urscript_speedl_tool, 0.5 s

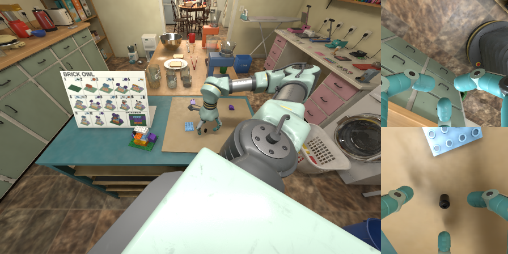R 87 524 435, 0 100 0, 72 0 69, 74, tips 0 -52 146, 35 20 142, -38 21 144. L -523 338 -222, 0 100 0, 41 0 91, 27, tips 0 22 133, 18 -11 133, -18 -10 133. Base. Head -54 50. Camera 1431, 0 77 64, 100 0 0

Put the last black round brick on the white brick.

speedl(in_tool([0.001, 0.000, 0.013, 0.00, 0.00, 0.00]), a=5) # right
rq_move(185) # right
set_thumb([0.000, 0.039, -0.027]) # right
set_index([-0.027, -0.015, -0.019]) # right
set_middle([0.024, -0.013, -0.017]) # right
speedl(in_tool([0.000, 0.000, 0.000, 0.00, 0.00, 0.00]), a=5) # left
rq_move(207) # left
set_thumb([0.000, 0.000, 0.000]) # left
set_index([0.000, 0.000, 0.000]) # left
set_middle([0.000, 0.000, 0.000]) # left
set_base([0.000, 0.000, 0.000])
set_head([0.00, 0.00])
